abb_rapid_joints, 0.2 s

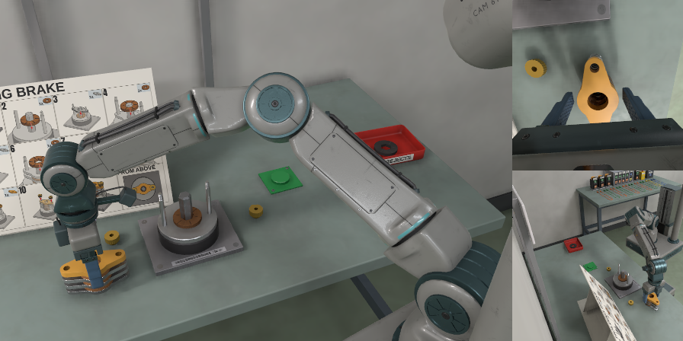R joints -17 57 49 71 -42 70 -13, 520 430 900, 0 0 -100, -99 16 0, 76. Torso joints 480. Camera -237 526 1657, 68 -40 -61, -52 -86 -1
MoveAbsJ [-17.5,56.9,49.4,71.4,-42.5,70.0,-13.4], vmax, fine, tool0;
g_MoveTo 76.4;
Set_torso [480.1];

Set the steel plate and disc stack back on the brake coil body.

MoveAbsJ [-18.0,58.9,47.9,72.7,-43.6,66.7,-12.5], vmax, fine, tool0;
